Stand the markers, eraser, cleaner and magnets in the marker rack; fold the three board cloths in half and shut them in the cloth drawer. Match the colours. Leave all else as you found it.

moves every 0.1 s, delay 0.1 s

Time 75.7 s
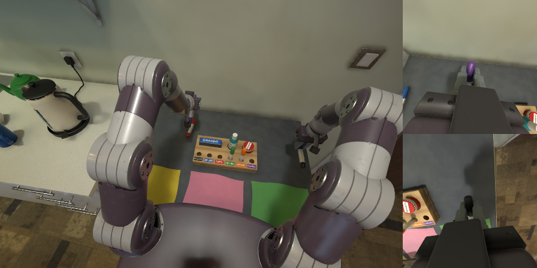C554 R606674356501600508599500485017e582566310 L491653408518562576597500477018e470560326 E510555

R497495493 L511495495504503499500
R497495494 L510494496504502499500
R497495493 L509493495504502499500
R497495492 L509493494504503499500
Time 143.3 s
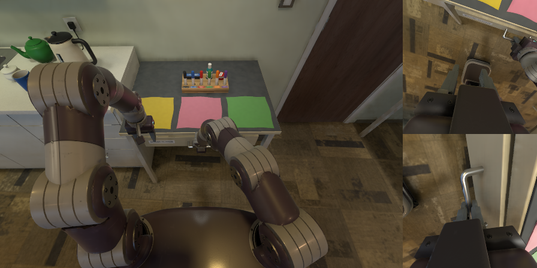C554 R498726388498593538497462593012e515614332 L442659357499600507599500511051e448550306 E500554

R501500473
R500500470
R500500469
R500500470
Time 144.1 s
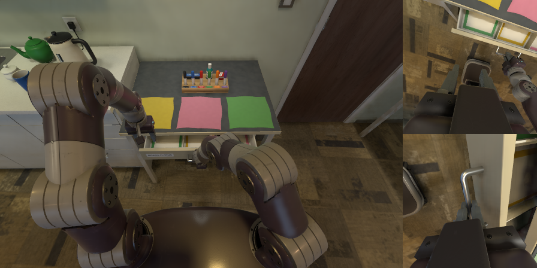C554 R498726365499593538497462593012e516612315 L442659357499600507599500511051e448550306 E500554

R500501471
R500501471
R500501470
R499501471
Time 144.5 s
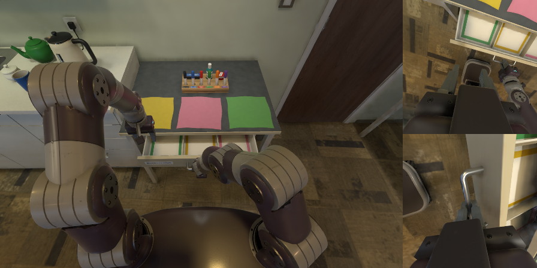C554 R499726354499593538497462593012e517611306 L442659357499600507599500511051e448550307 E500554

R499501472
R499501476
R499500482499500500500
R499500486
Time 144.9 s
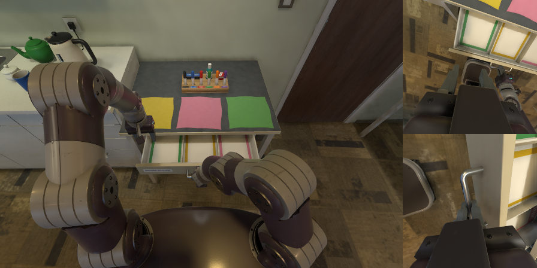C554 R499726343499593538497462593012e518610299 L442659357499600507599500511051e447550307 E500554

R499500492
hold
R499500498
hold
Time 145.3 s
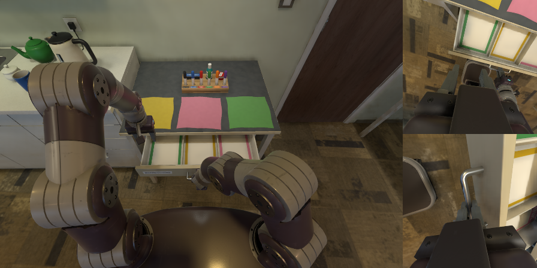C554 R499726341499593537497463593012e517609298 L442659358499600507599500511051e447550307 E500554

hold
hold
R499500496
R499500495
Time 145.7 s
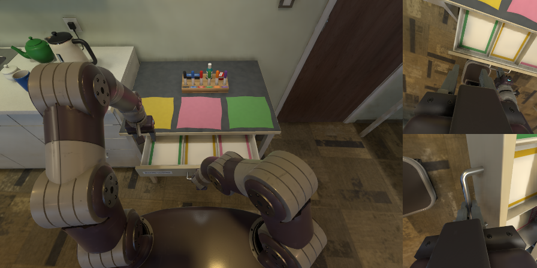C554 R499726341499593537497463593012e517609298 L442659358499600507599500511051e448550307 E500554

R499500493
R499500493
R499500493
R499500493
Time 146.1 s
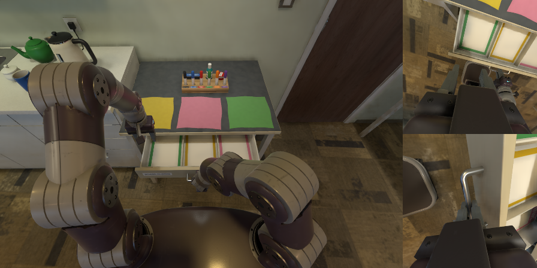C554 R499726339499593537497463593012e516608298 L442659357499600507599500511051e447550307 E500554

R499500492
R499500492
R499500492
R499500493
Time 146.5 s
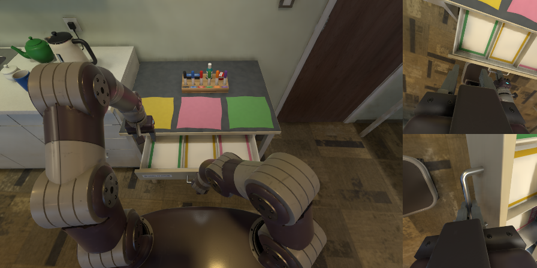C554 R499726336499593537497463593012e515607297 L442659357499600507599500511051e448550307 E500554

R499500493
R499500493
R499500493
R499500492
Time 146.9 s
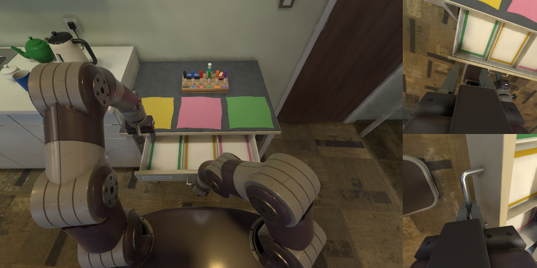C554 R499726334499593537497463593012e515607296 L442659358499600507599500511051e448550307 E500554

R499500492
R499500493
R499500493
R499500492
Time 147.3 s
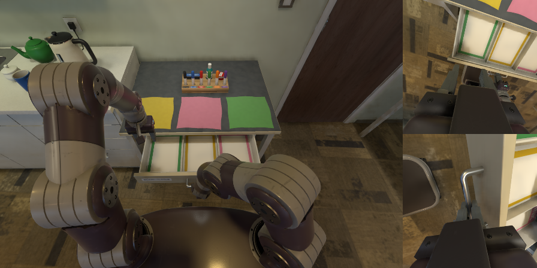C554 R499726331499593537497463593012e514606295 L442659358499600507599500511051e448550307 E500554

R499500492
R499500493
R499500493
R499500493
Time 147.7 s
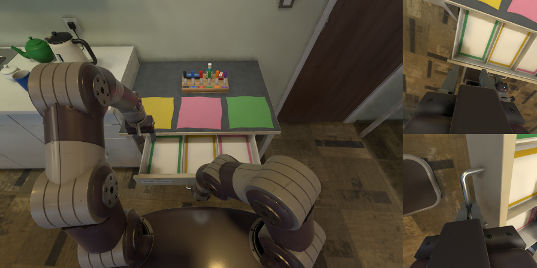C554 R499726329499593537497463593012e513606294 L442659358499600507599500511051e448550307 E500554

R499500493
R499500493
R499500493
R499500493
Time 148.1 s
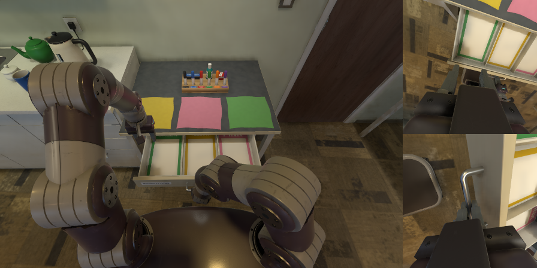C554 R499726326499593537497463593012e512605293 L442659358499600507599500511051e448550307 E500554

R499500492
R499500492
R499500493
R499500493
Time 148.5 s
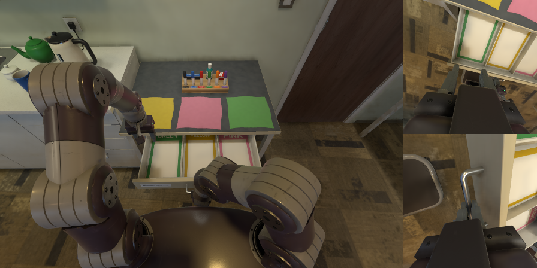C554 R499726324499593537497463593012e511605292 L442659358499600507599500511051e448550307 E500554

R499500493
R499500493
R499500493
R499500492
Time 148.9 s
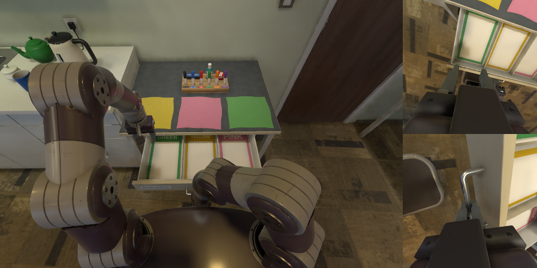C554 R499726321499593537497463593012e510604291 L442659358499600507599500511051e448550307 E500554

R499500492
R499500493
R499500494e494499501
R499500494e490498504 Le500499501
